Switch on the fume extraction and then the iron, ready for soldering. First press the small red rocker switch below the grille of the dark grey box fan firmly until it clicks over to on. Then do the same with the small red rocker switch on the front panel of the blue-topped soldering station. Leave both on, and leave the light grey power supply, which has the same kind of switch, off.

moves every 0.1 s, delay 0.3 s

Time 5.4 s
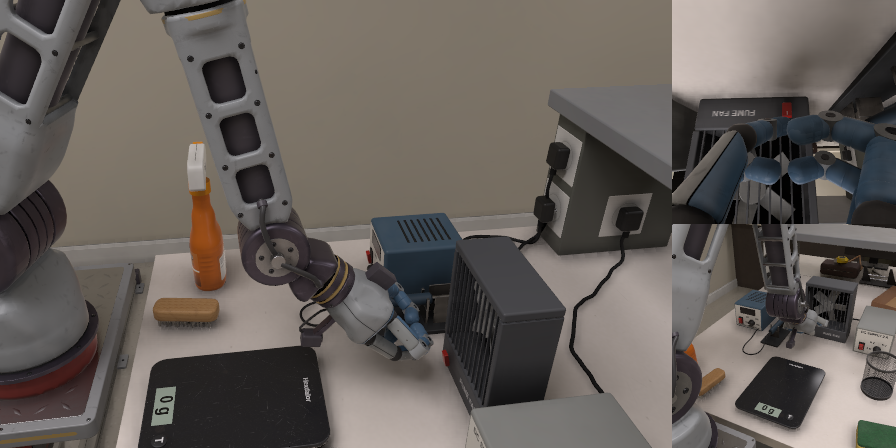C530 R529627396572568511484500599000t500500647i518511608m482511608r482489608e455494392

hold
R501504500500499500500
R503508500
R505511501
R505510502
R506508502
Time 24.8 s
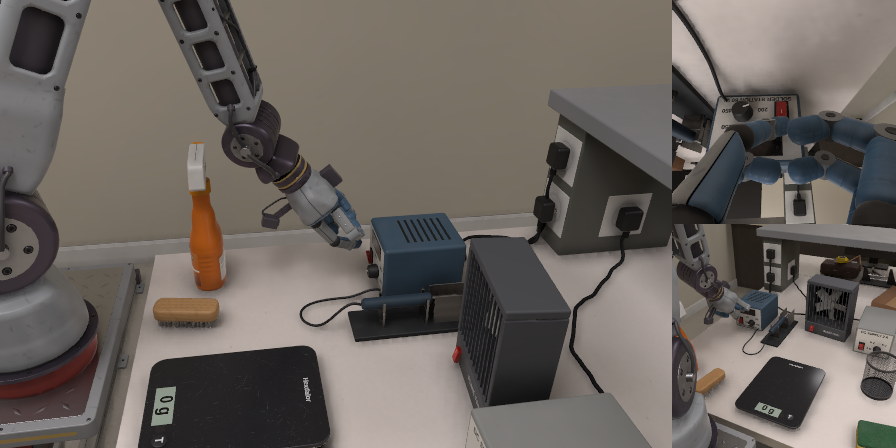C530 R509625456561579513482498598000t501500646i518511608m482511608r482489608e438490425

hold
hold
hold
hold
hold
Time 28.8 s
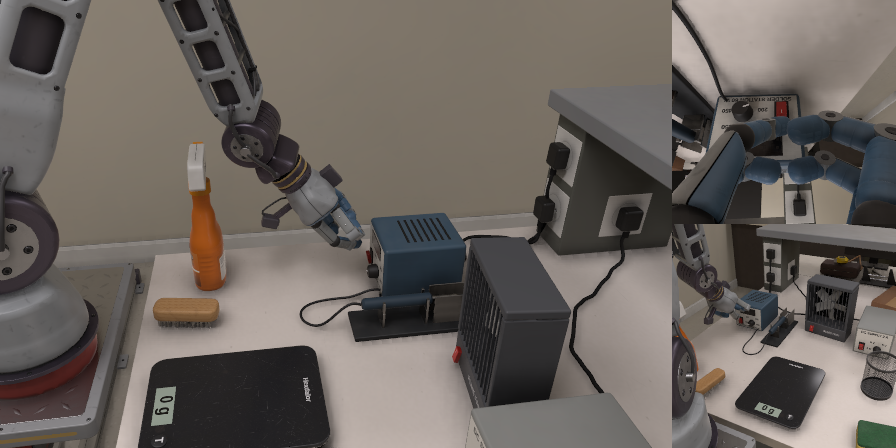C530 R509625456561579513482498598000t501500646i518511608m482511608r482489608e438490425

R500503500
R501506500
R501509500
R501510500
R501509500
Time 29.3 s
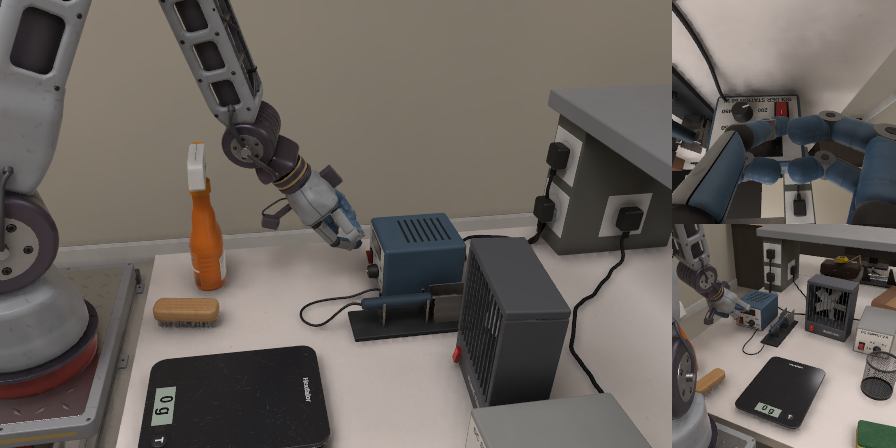C530 R509625456561579513482498598000t501500646i518511608m482511608r482489608e438490425

R502508500
R502506500
R502504500
hold
R501501500
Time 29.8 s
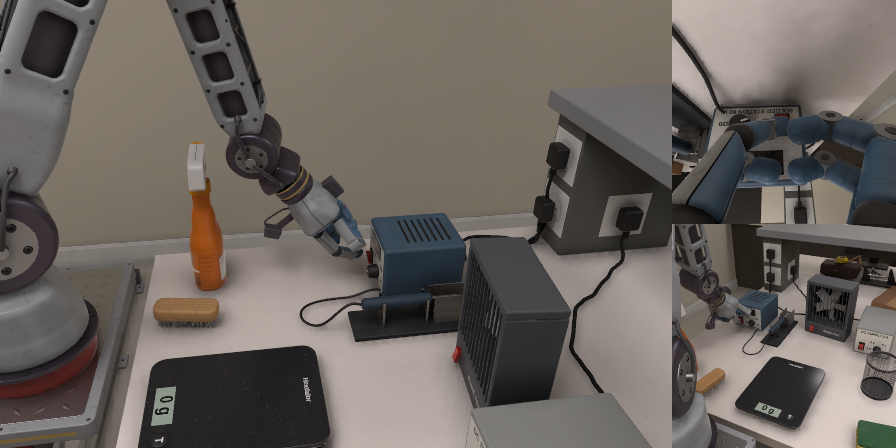C530 R510630456560579513482498598000t501500646i518511608m482511608r482489608e442492428

hold
hold
hold
hold
hold
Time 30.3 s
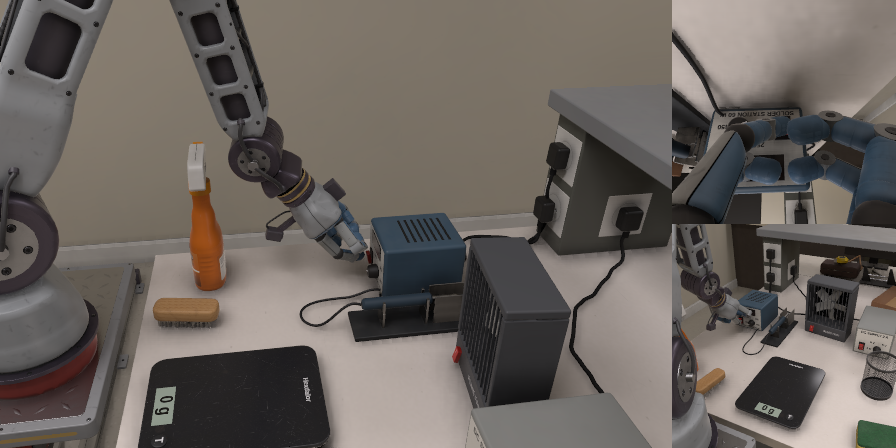C530 R510630456561579513482498598000t501500646i518511608m482511608r482489608e444493428

hold
hold
hold
hold
hold
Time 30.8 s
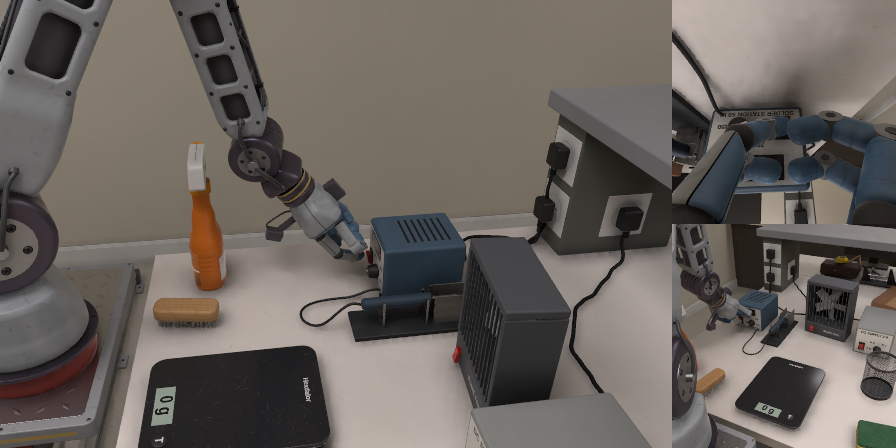C530 R510630456561579513482498598000t501500646i518511608m482511608r482489608e443493428

hold
hold
hold
hold
hold
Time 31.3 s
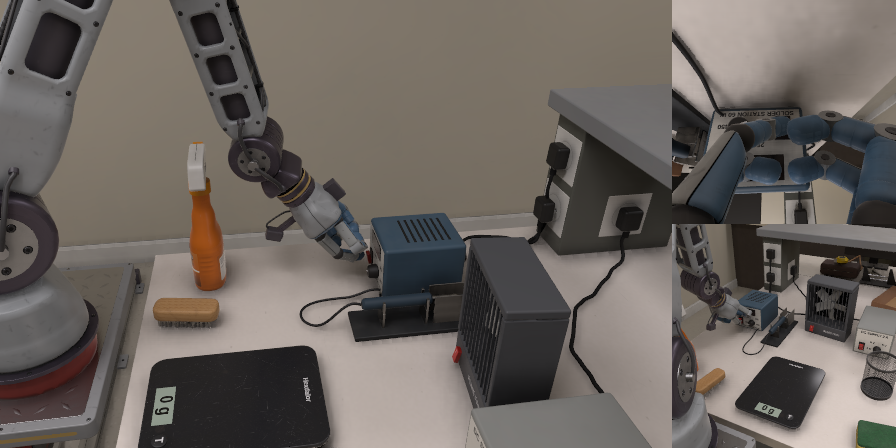C530 R510630456561579513482498598000t501500646i518511608m482511608r482489608e443493428

hold
hold
hold
hold
hold
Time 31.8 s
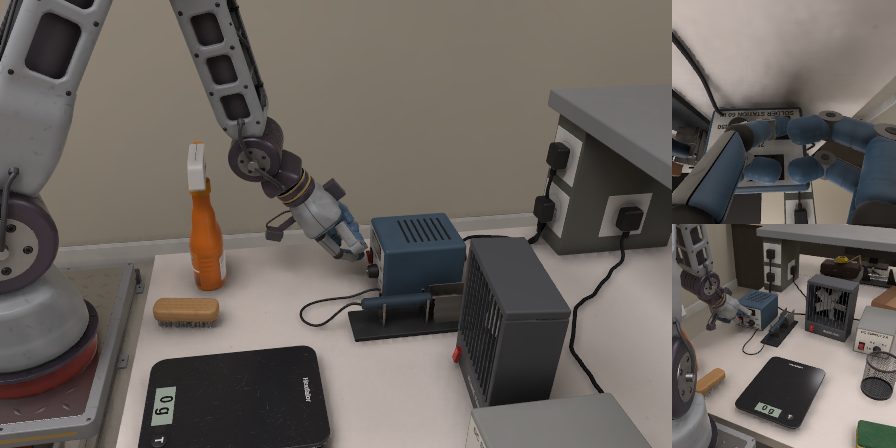C530 R510630456561579513482498598000t501500646i518511608m482511608r482489608e443493428

hold
hold
hold
hold
hold
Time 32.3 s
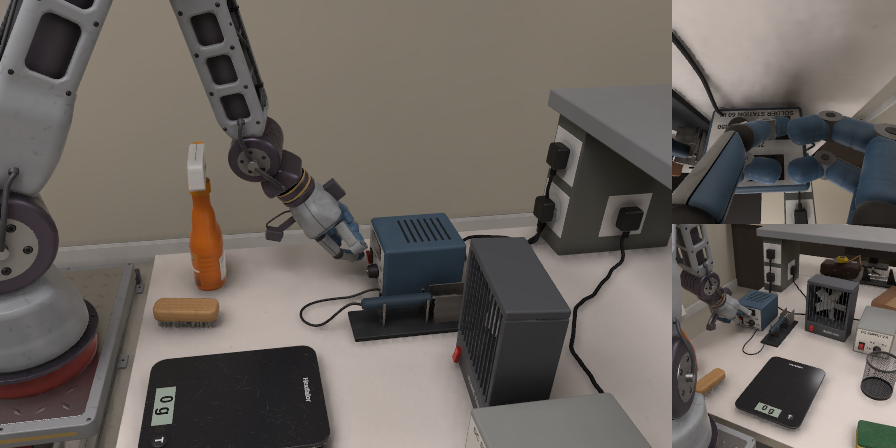C530 R510630456561579513482498598000t501500646i518511608m482511608r482489608e443493428

hold
hold
hold
hold
hold
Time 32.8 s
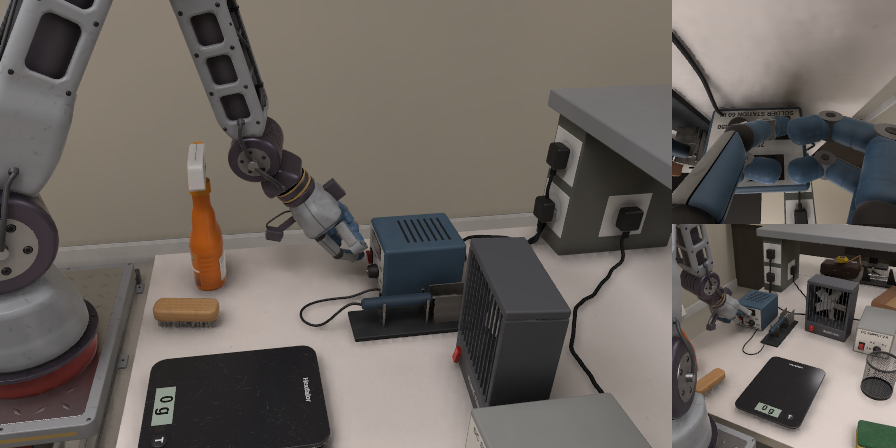C530 R510630456561579513482498598000t501500646i518511608m482511608r482489608e443493428

hold
hold
hold
hold
hold
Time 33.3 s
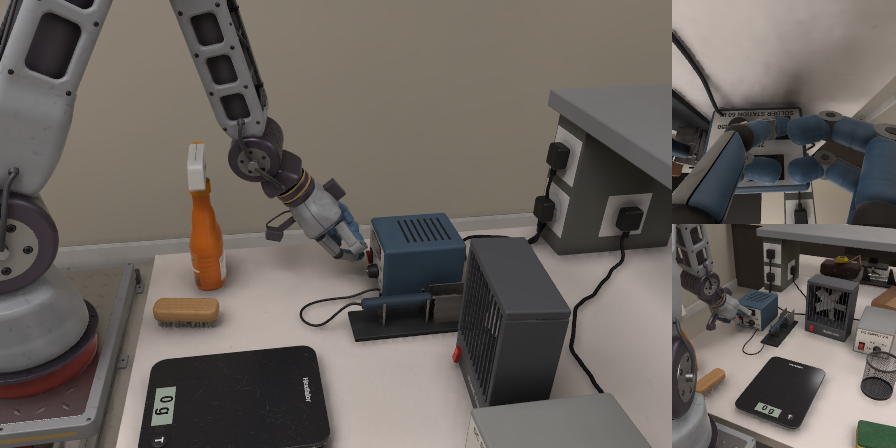C530 R510630456561579513482498598000t501500646i518511608m482511608r482489608e443493428

R501499501
R502498501
hold
R502499500
R502499500t499500501
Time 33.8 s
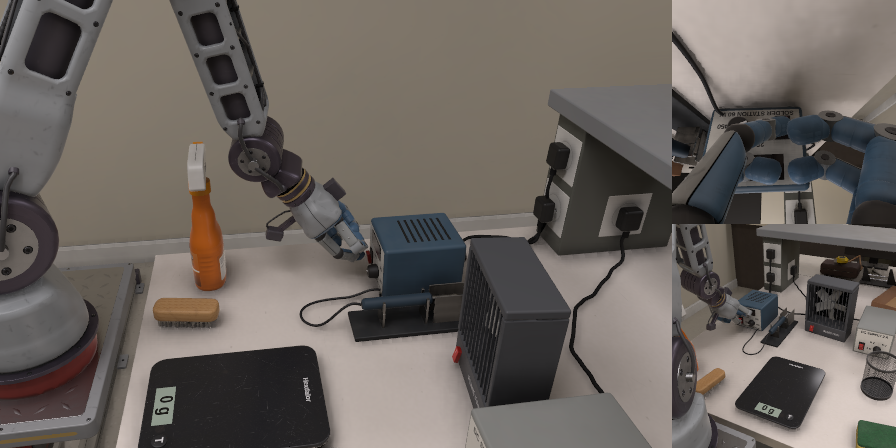C530 R510630456561579513482498598000t501500646i518511608m482511608r482489608e443493428

R503499501
hold
R502500500
R502500500t500499500
R503500500
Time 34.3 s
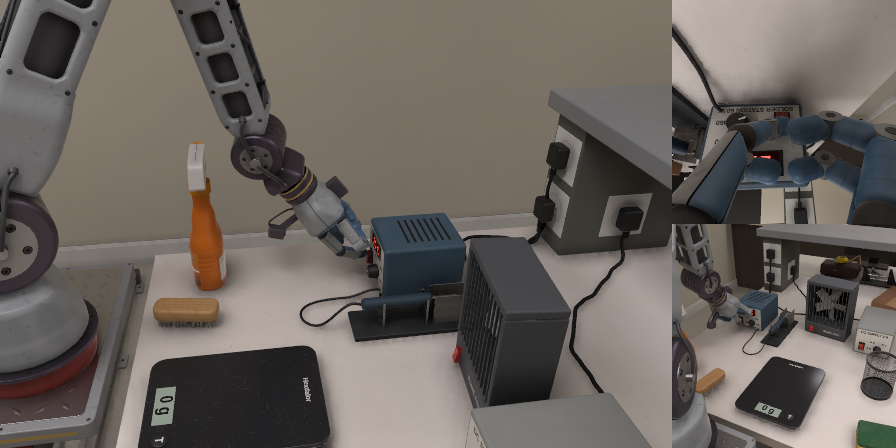C530 R511630456560579513482498598000t500501647i518511608m482511608r482489608e443493428

R503500501
Rt499498500
hold
hold
hold
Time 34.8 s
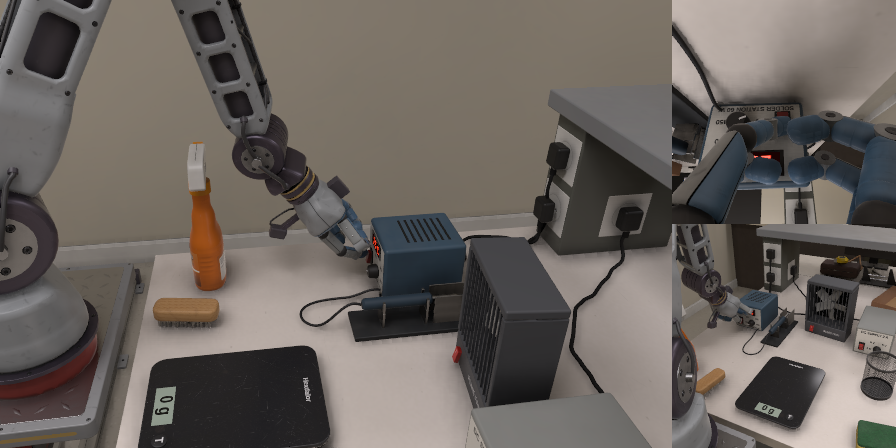C530 R512630456560579513482498598000t501501646i518511608m482511608r482489608e443493428

hold
hold
hold
hold
Rt498498500
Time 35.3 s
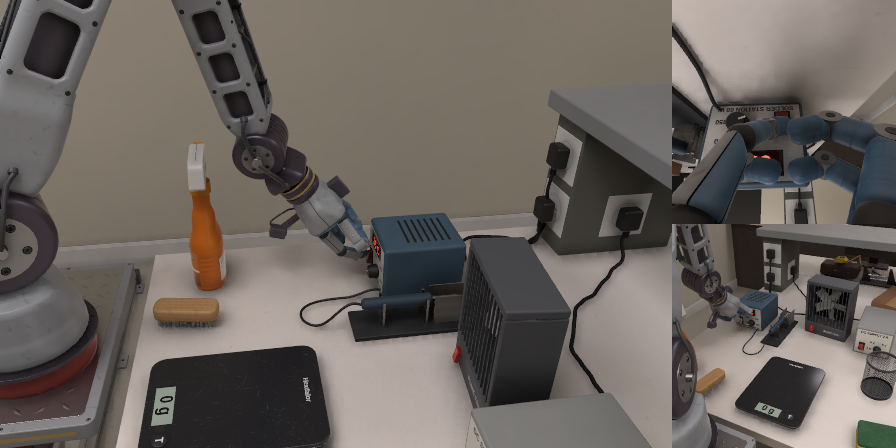C530 R512630456560579513482498598000t501500646i518511608m482511608r482489608e443493428

hold
Rt498498501
Rt498500500
R503499501t498498501
Rt498499500
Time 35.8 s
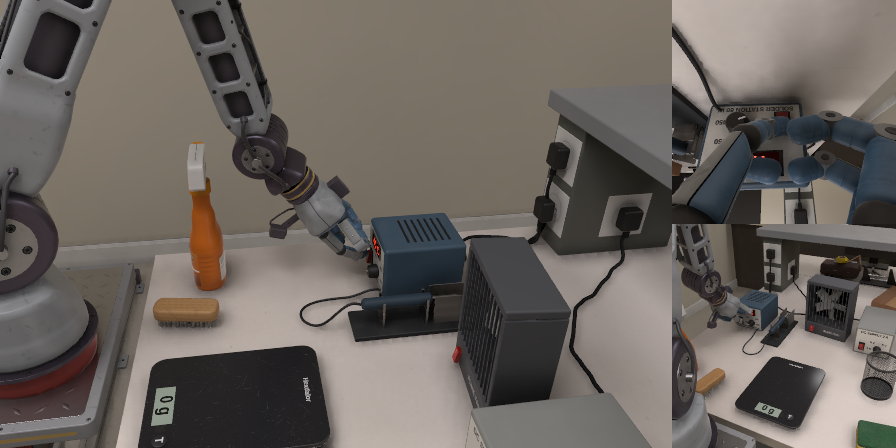C530 R512630456560579513482498598000t500500646i518511608m482511608r482489608e443493428

Rt498497500
Rt498500499
Rt499496500
hold
Rt500494502
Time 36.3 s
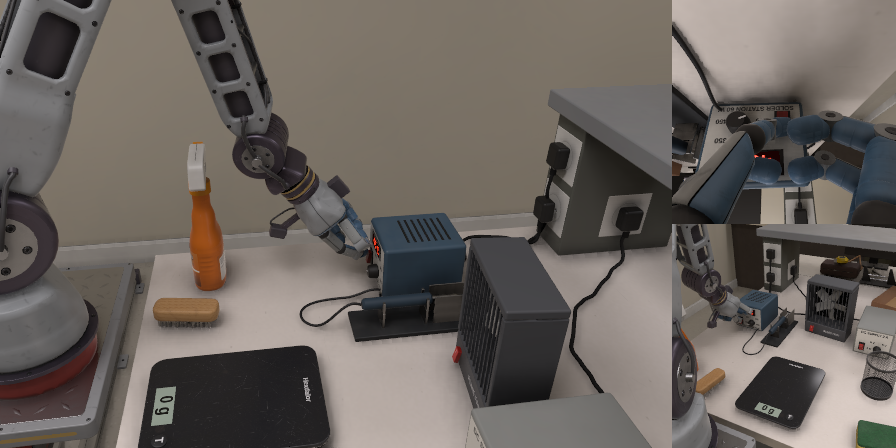C530 R512629456560579513482498598000t500502645i518511608m482511608r482489608e443493428

hold
Rt501499501
Rt501494502
Rt501495502
Rt500491503
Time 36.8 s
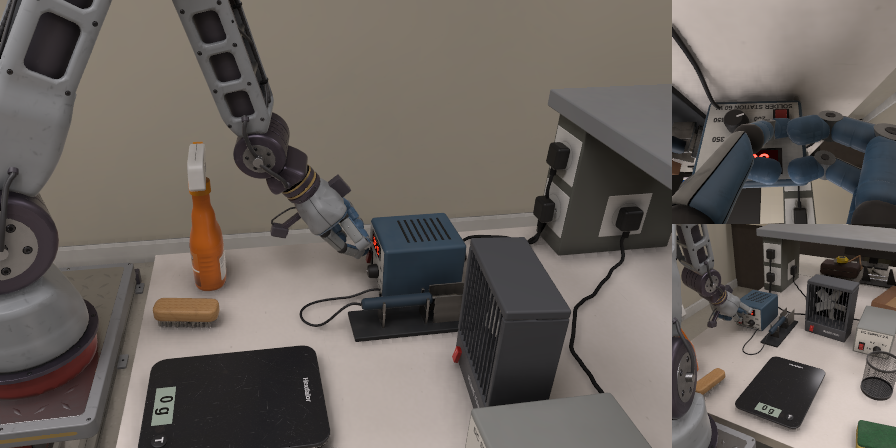C530 R512629457561579513482498598000t500502644i518511608m482511608r482489608e443493428

Rt500492503
hold
Rt500493503
R501501500
Rt500496502
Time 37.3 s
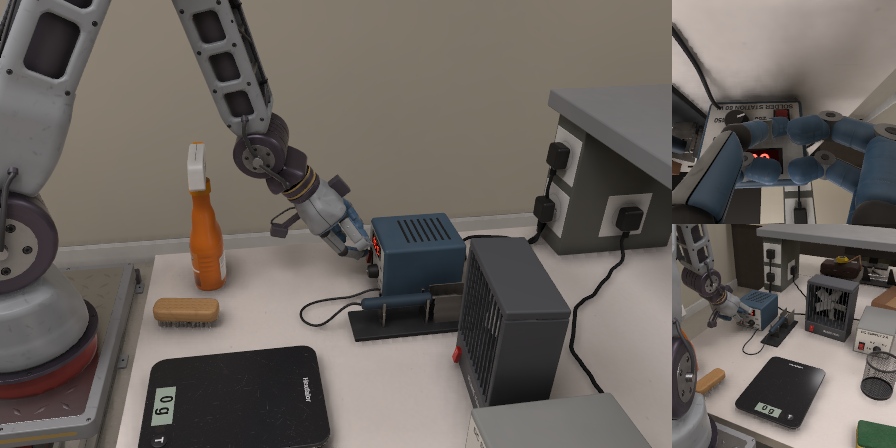C530 R512629457560579513482498598000t501499645i518511608m482511608r482489608e443493428

Rt500497502
hold
Rt500498502
hold
Rt500498502
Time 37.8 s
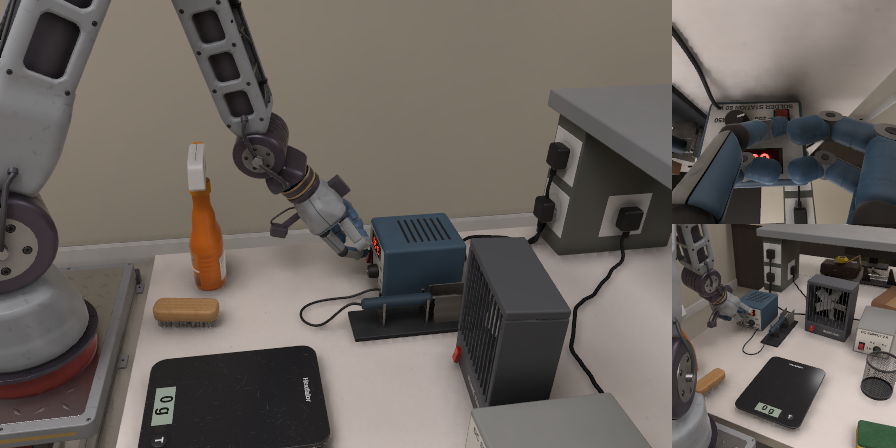C530 R512629457561579513482498598000t501498645i518511608m482511608r482489608e443493428

hold
Rt500498502
Rt500499502
hold
hold
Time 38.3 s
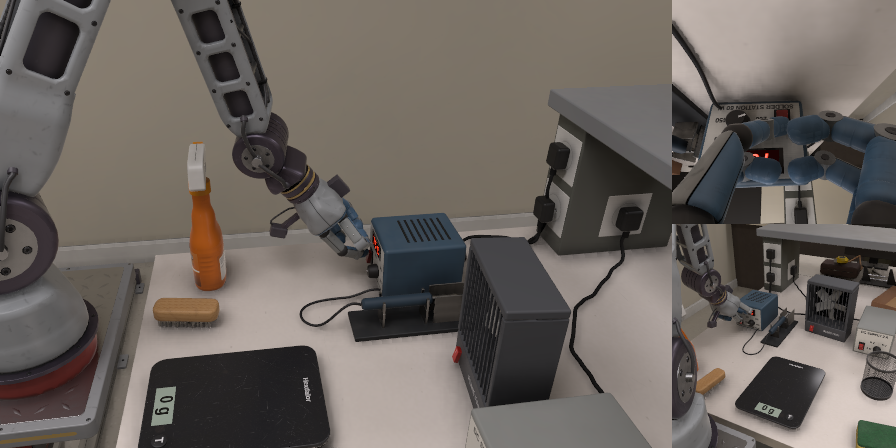C530 R512629456561579513482498598000t501499646i518511608m482511608r482489608e443493428

hold
hold
hold
hold
Rt500499501
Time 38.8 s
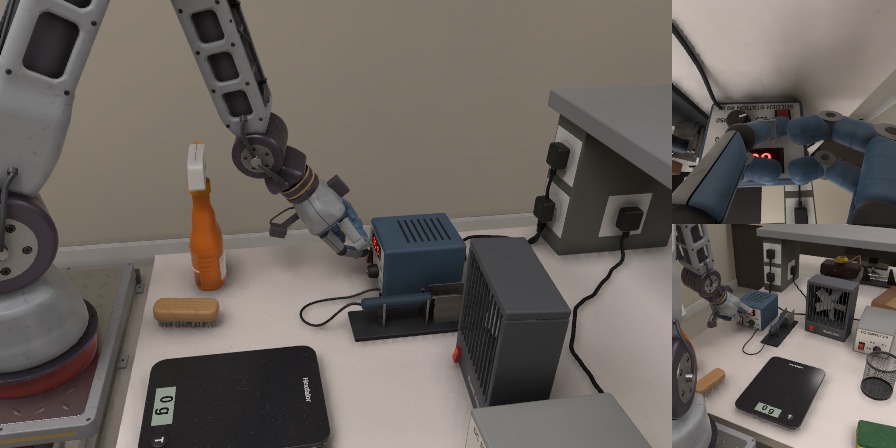C530 R512629456561579513482498598000t500500647i518511608m482511608r482489608e443493428

hold
hold
hold
hold
hold
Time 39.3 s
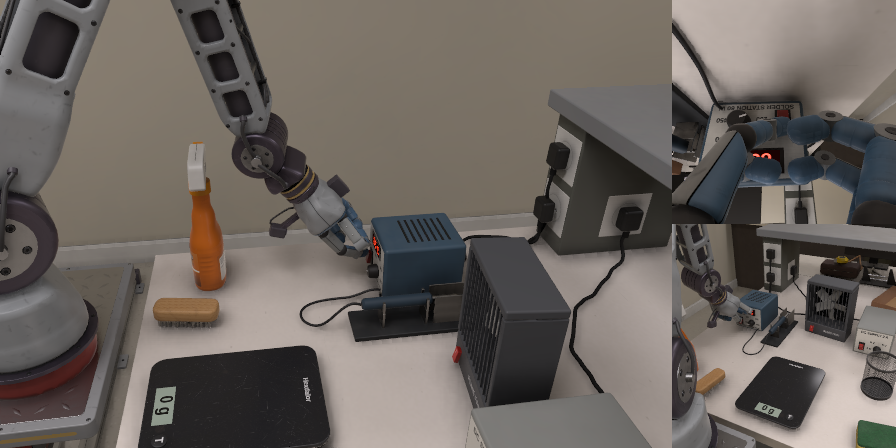C530 R512629456561579513482498598000t500500647i518511608m482511608r482489608e443493428

Rt500498501
hold
hold
hold
hold
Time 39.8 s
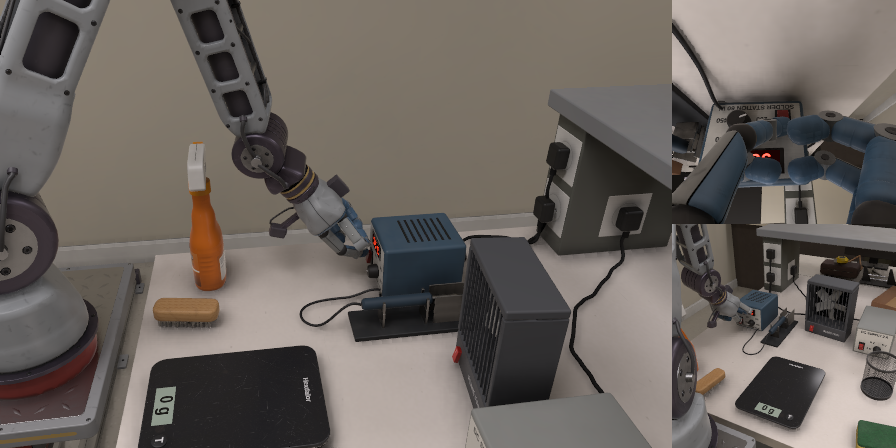C530 R512629456561579513482498598000t500500647i518511608m482511608r482489608e443493428

hold
hold
hold
hold
hold
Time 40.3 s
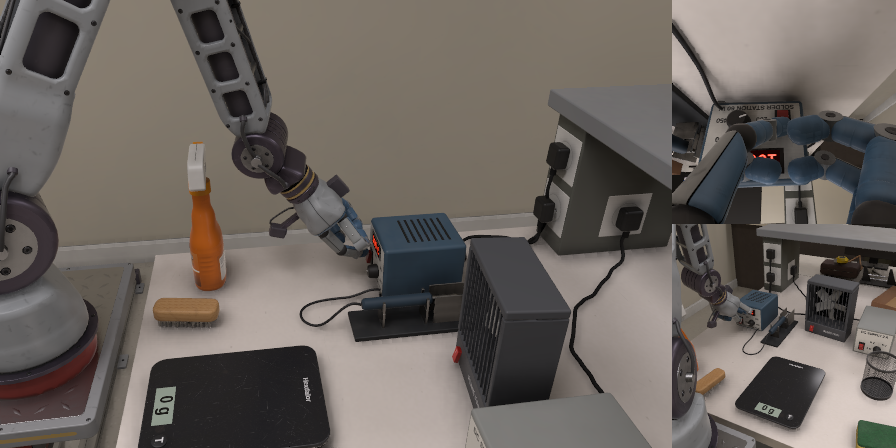C530 R512629456560579513482498598000t500500647i518511608m482511608r482489608e443493428

Rt501498502
hold
hold
hold
hold
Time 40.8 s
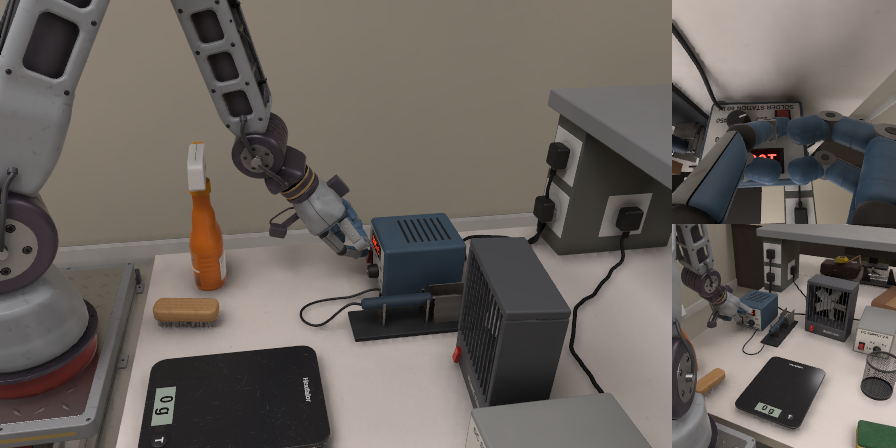C530 R512629456561579513482498598000t500500647i518511608m482511608r482489608e443493428

hold
Rt501497501
hold
hold
Rt500497501
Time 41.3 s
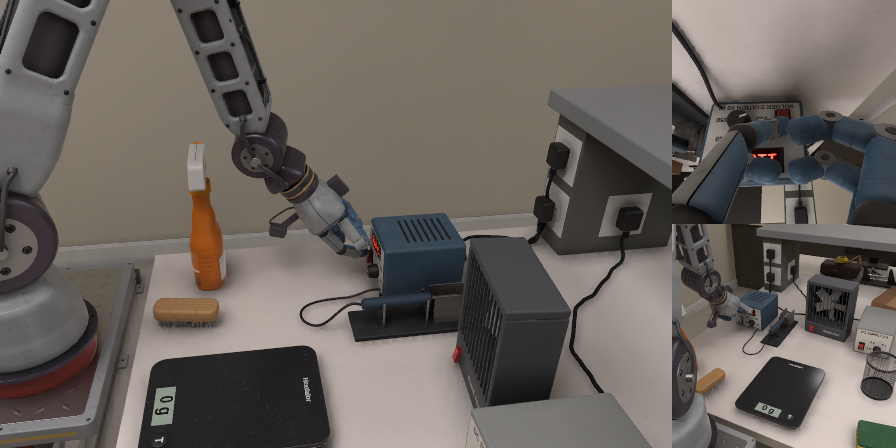C530 R512629456561579513482498598000t500501647i518511608m482511608r482489608e443493428

hold
hold
hold
hold
hold
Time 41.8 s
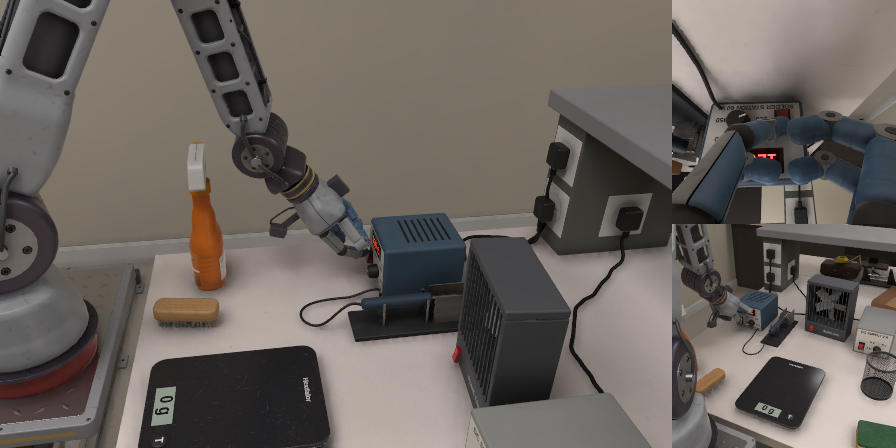C530 R512629456561579513482498598000t500500646i518511608m482511608r482489608e443493428

Rt500498502
R501501501
R499501500
R497501500
R495501499
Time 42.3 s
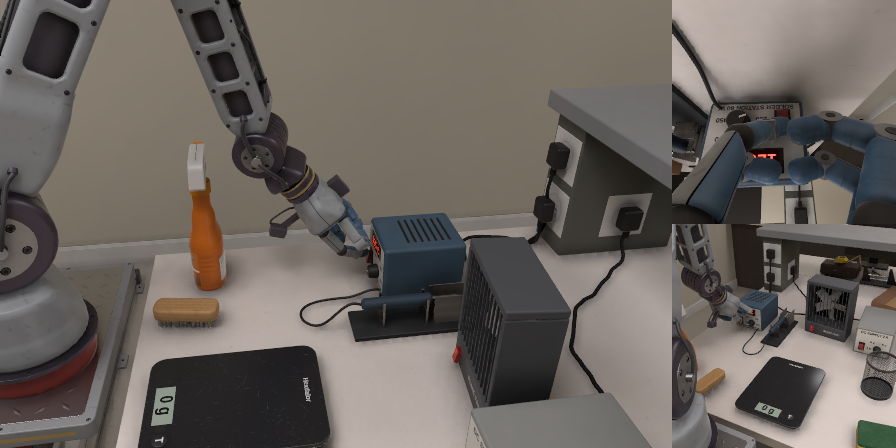C530 R512629456561579513482498598000t500500646i518511608m482511608r482489608e443493428

R495498499t500501499
R496494499
R498490499
R499486498
R500483495
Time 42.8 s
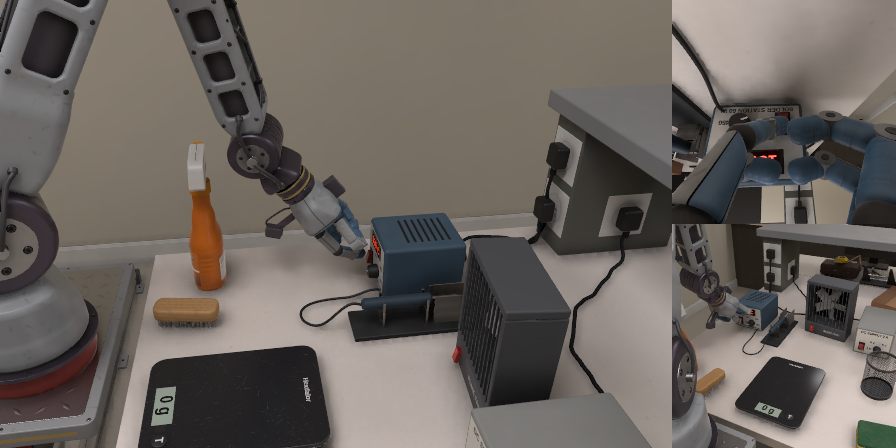C530 R510629456561579513482498598000t500499648i518511608m482511608r482489608e442492428

R499481493
R499480490
R500479487
R501478483
R502479479500501499500
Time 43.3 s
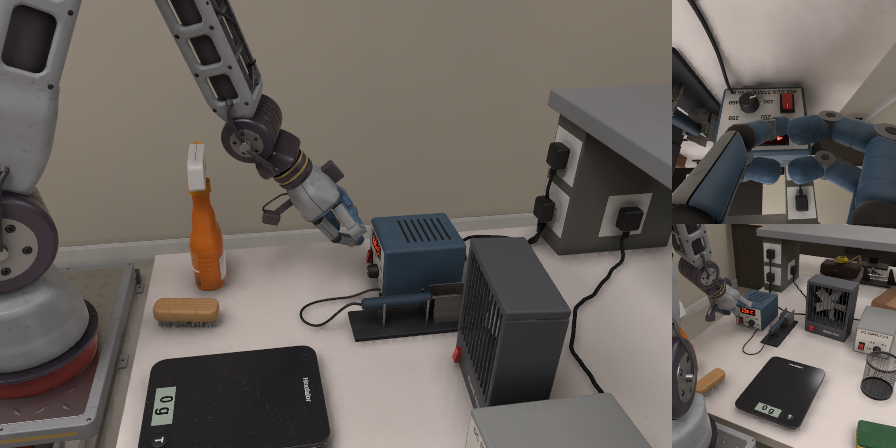C530 R509621454561579513482498598000t500500647i518511608m482511608r482489608e436488422

R503479476500501497500
R504481475500501497500
R504482474500500497500
R505483472500501497500
R506484469500501497500
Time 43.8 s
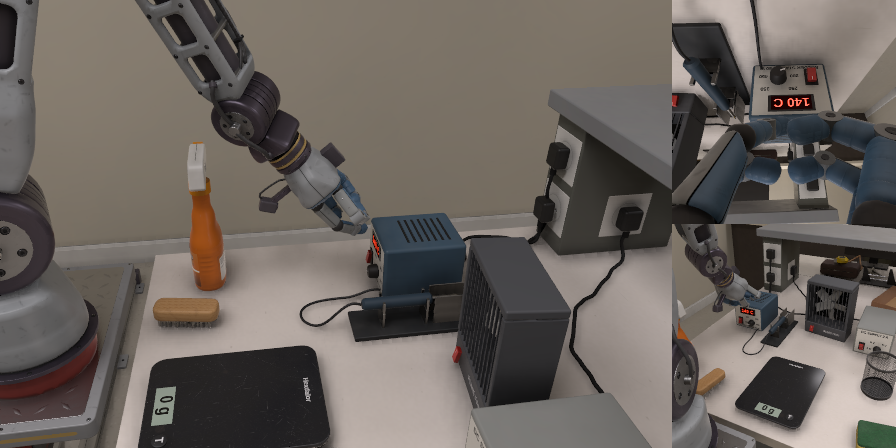C530 R510610444563577513482498598000t500500647i518511608m482511608r482489608e426483413

R505485468500501498500
R504488467500501498500
R505489469500501498500
R507492471500500498500
R507492474499500498500
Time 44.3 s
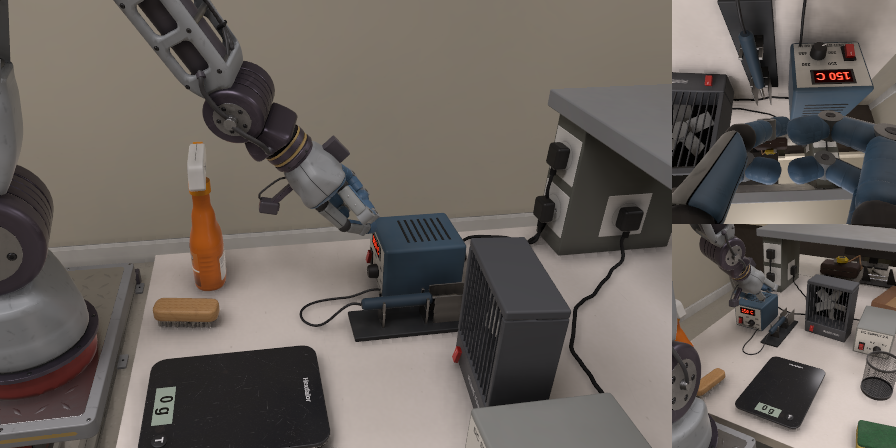C530 R513602430566574512483499599000t500500647i518511608m482511608r482489608e417481404

R506494478499500498500
R505494484
R503497489500501499500
hold
R500500498
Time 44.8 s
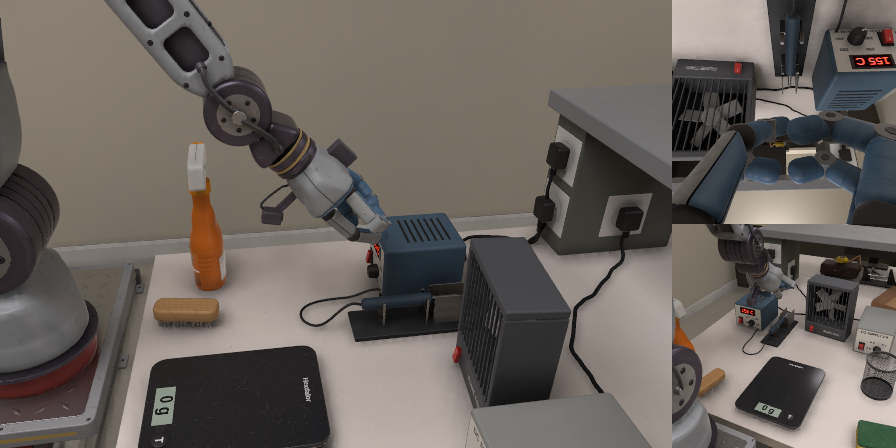C530 R516598417568572512483499599000t500500647i518511608m482511608r482489608e413480401

hold
hold
hold
hold
hold
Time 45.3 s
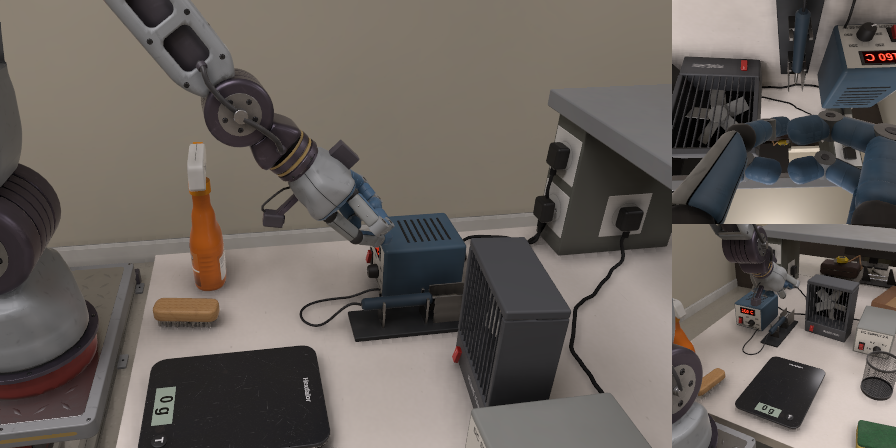C530 R516597415569572511484499599000t500500647i518511608m482511608r482489608e412480400

hold
Rt500499501i500500502m500500502r500500502
Rt503486505i500505515m500505515r500495515
Rt509462507i500525534m500525534r500475534
Rt514441502i500550536m500550536r500450536
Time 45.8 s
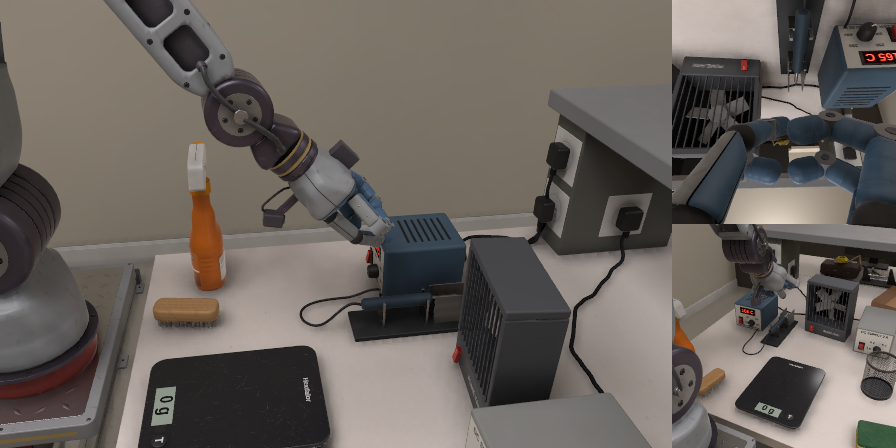C530 R516597415569572511484500599000t500500647i518511608m482511608r482489608e413480400

Rt513444496i500553523m500553523r500447523
Rt508462492i500537507
Rt506482494i500520499m500520499r500480499
hold
Rm500504499r500496499
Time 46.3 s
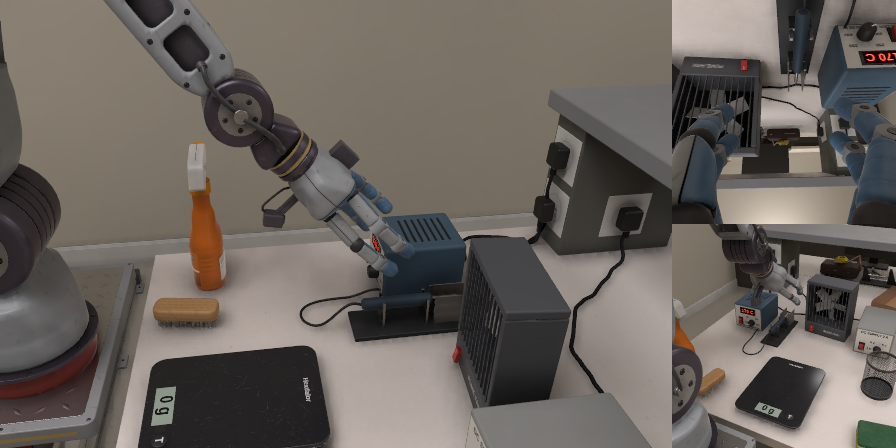C530 R516597415569572511484500599107t514438651i518561648m482561648r482439648e413480400

hold
hold
hold
hold
hold
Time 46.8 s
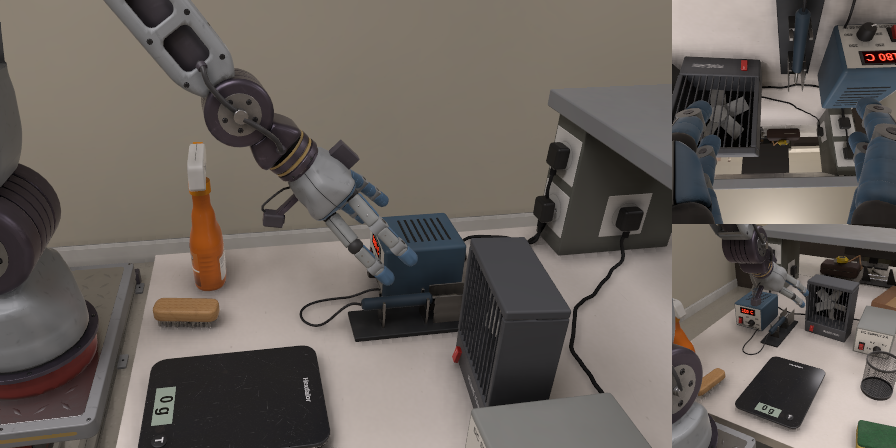C530 R516597415569572511484500599126t519426646i518574647m482574647r482426647e413480400

hold
hold
hold
hold
hold
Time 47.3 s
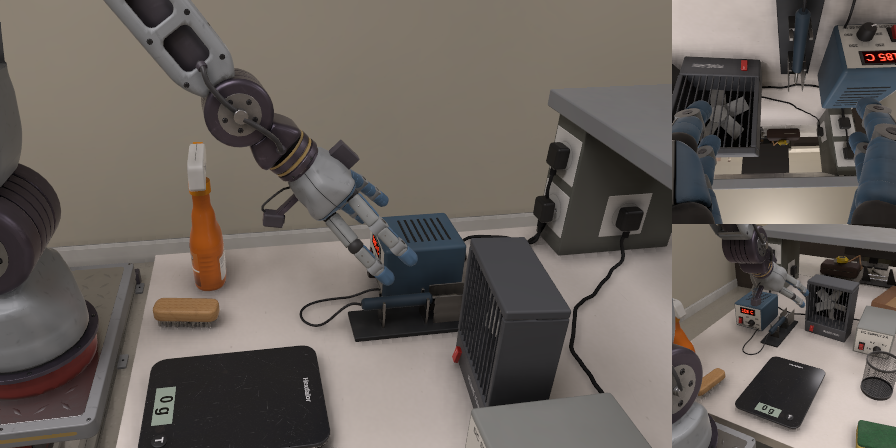C530 R516597415569572511484500599126t519426646i518574647m482574647r482426647e413480400

hold
hold
hold
hold
hold
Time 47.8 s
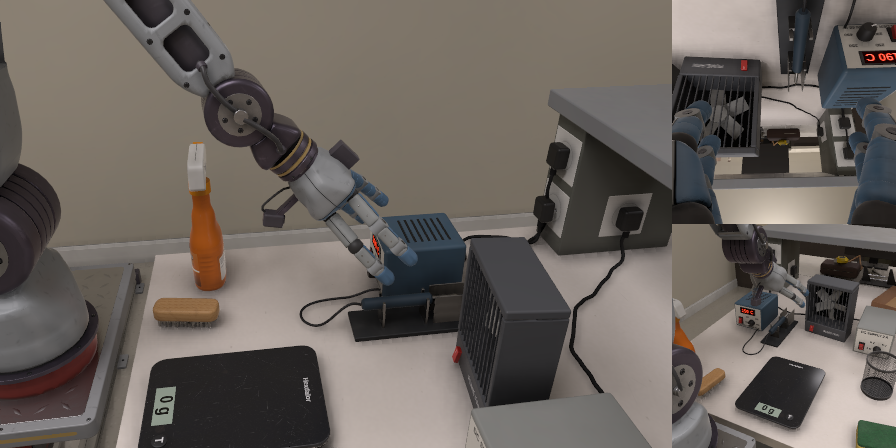C530 R516597415569572511484500599126t519426646i518574647m482574647r482426647e413480400

hold
hold
hold
hold
hold
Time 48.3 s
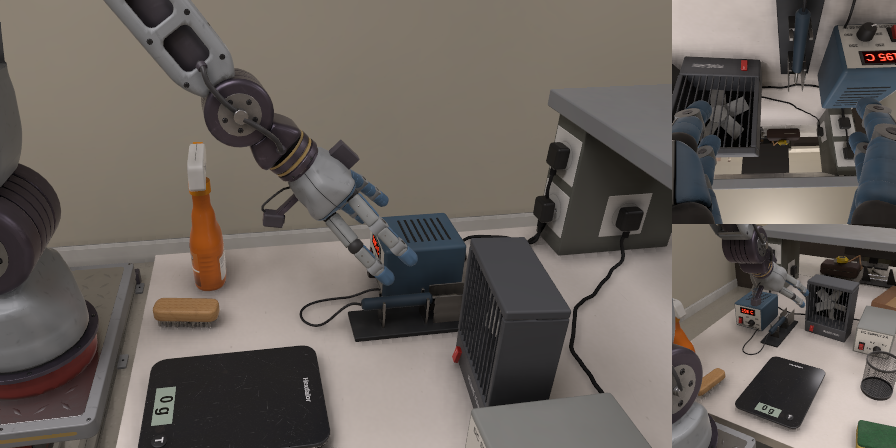C530 R516597415569572511484500599126t519426646i518574647m482574647r482426647e413480400

hold
hold
hold
hold
hold
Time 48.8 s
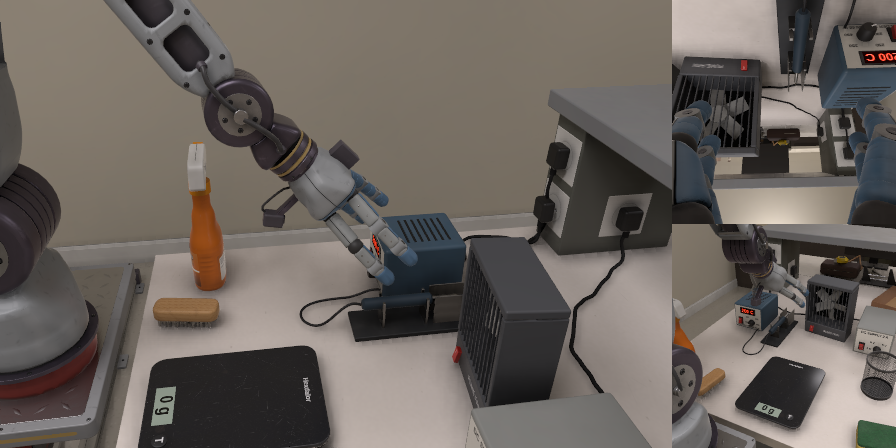C530 R516597415569572511484500599126t519426646i518574647m482574647r482426647e413480400

hold
hold
hold
hold
hold
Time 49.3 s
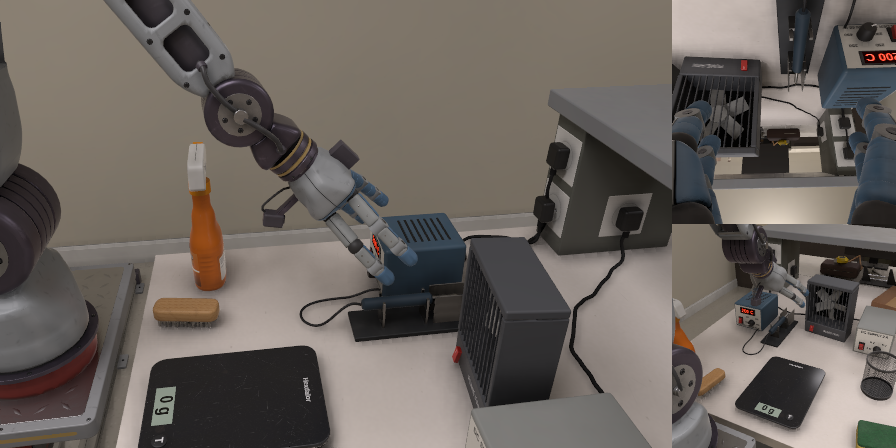C530 R516597415569572511484500599126t519426646i518574647m482574647r482426647e413480400

hold
hold
hold
hold
hold
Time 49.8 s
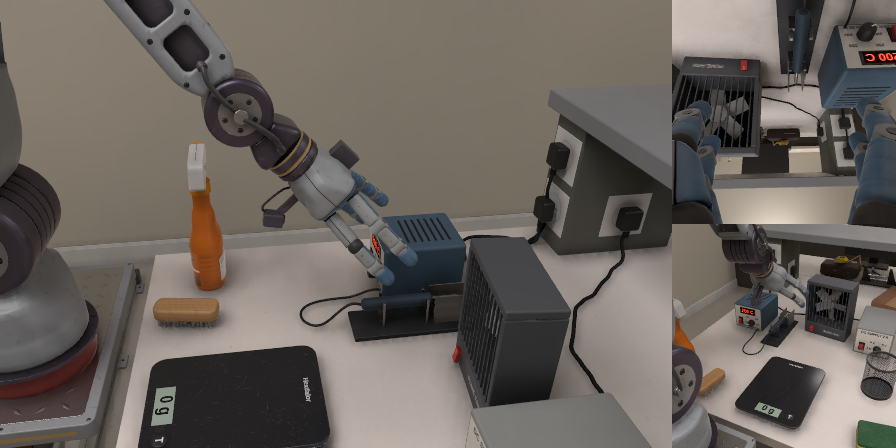C530 R516597415569572511484500599126t519426646i518574647m482574647r482426647e413480400

hold
hold
hold
hold
hold
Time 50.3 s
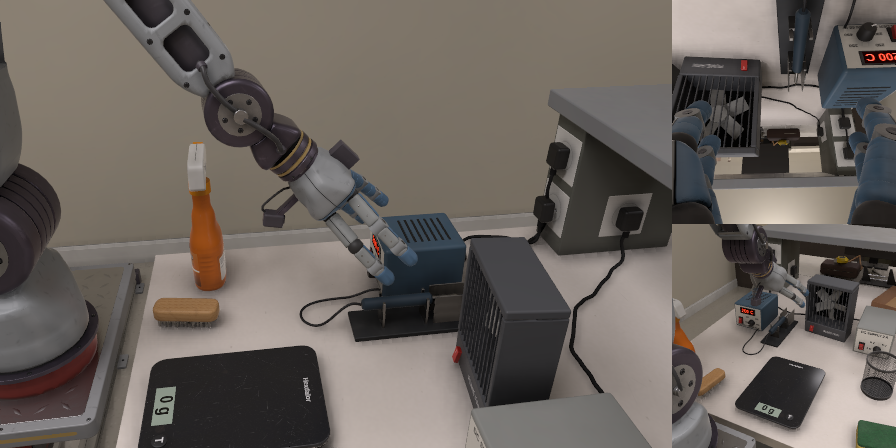C530 R516597415569572511484500599126t519426646i518574647m482574647r482426647e413480400

hold
hold
hold
hold
hold
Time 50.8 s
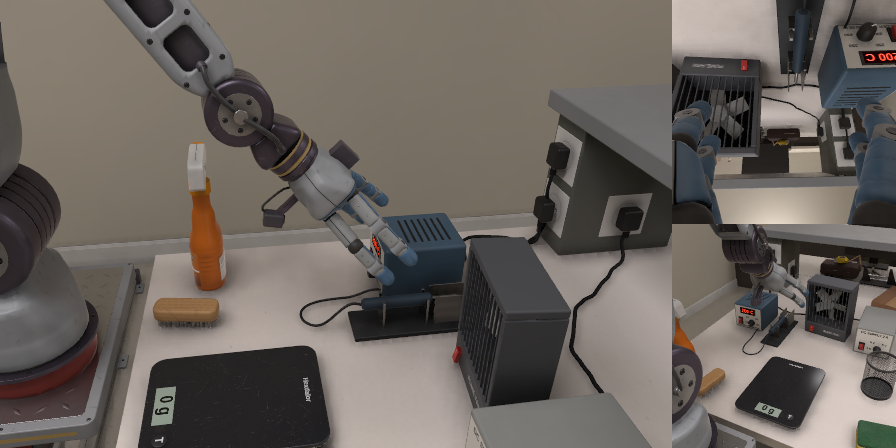C530 R516597415569572511484500599126t519426646i518574647m482574647r482426647e413480400

hold
hold
hold
hold
hold
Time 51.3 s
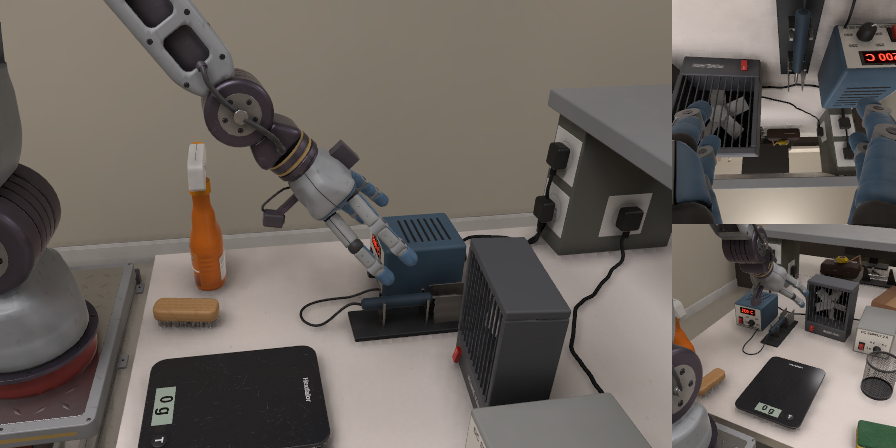C530 R516597415569572511484500599126t519426646i518574647m482574647r482426647e413480400

hold
hold
hold
hold
hold
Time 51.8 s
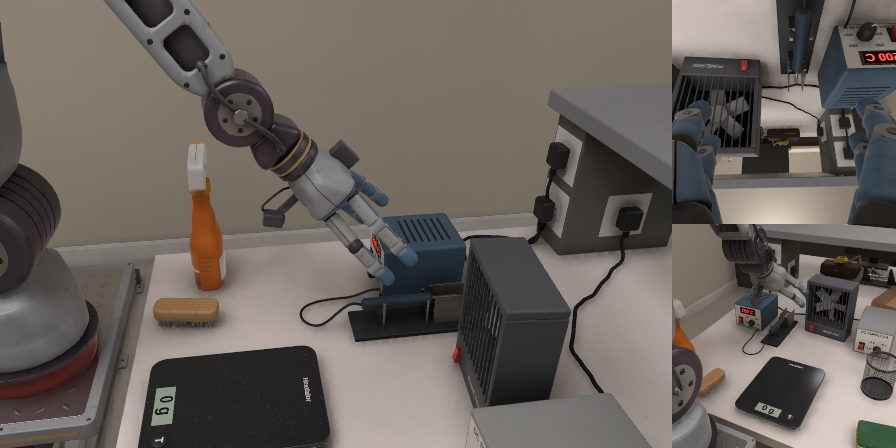C530 R516597415569572511484500599126t519426646i518574647m482574647r482426647e413480400

hold
hold
hold
hold
hold
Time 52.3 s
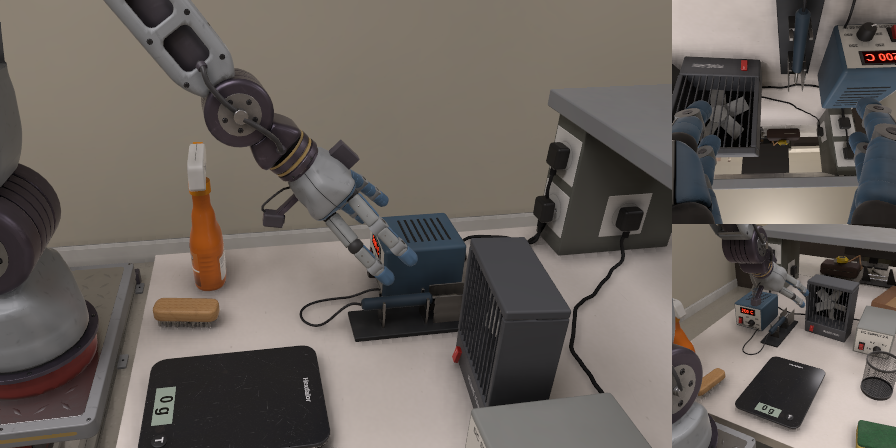C530 R516597415569572511484500599126t519426646i518574647m482574647r482426647e413480400

hold
hold
hold
hold
hold
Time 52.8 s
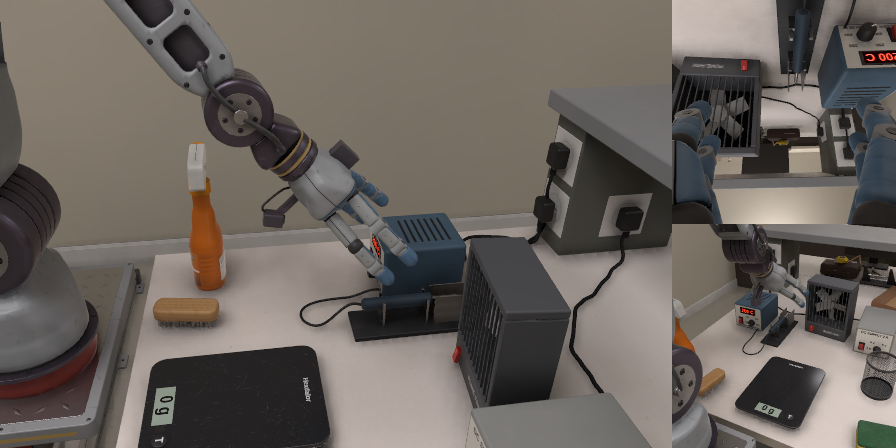C530 R516597415569572511484500599126t519426646i518574647m482574647r482426647e413480400

hold
hold
hold
hold
hold
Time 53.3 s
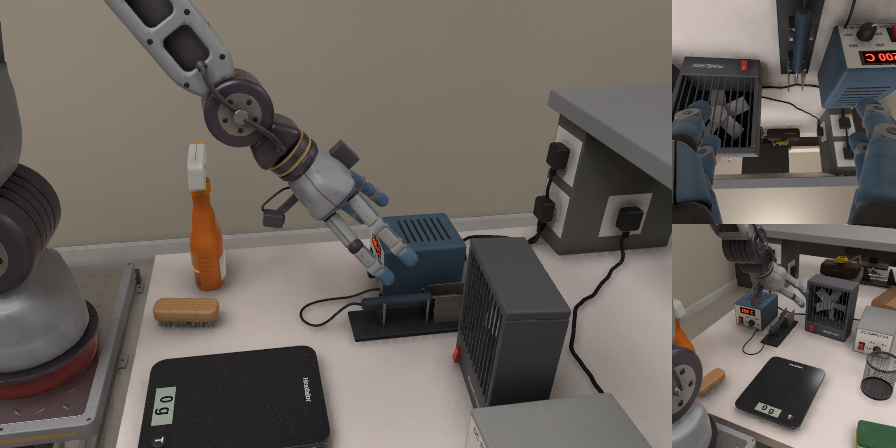C530 R516597415569572511484500599126t519426646i518574647m482574647r482426647e413480400

hold
hold
hold
hold
hold
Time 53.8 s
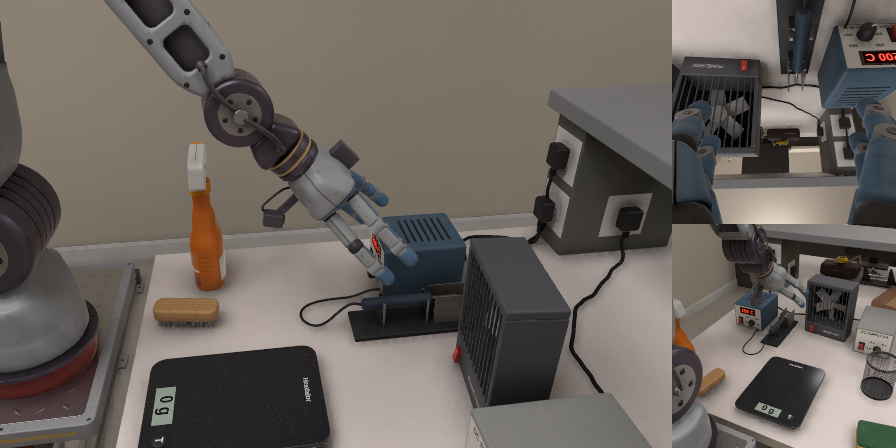C530 R516597415569572511484500599126t519426646i518574647m482574647r482426647e413480400

hold
hold
